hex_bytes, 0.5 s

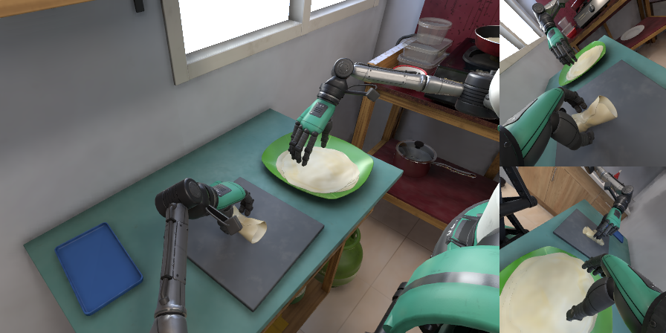R 176 535 696, 0 100 0, -68 0 -74, 88, tips 14 -4 125, 21 99 126, 4 99 126, -13 99 122, -27 97 106. L -30 572 488, 10 99 14, -58 17 -80, 46, tips 15 -17 124, 24 -77 125, 7 -77 125, -10 -40 66, -21 -39 59. Base. Camera 611, 0 65 76, 100 0 0

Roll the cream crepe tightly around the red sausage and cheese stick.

8008008008008008001598008008008008008008008008008008008008008008008018378168E98137FC8C880C7FC8008018158008008008008017F48007FD7FF80C800800800
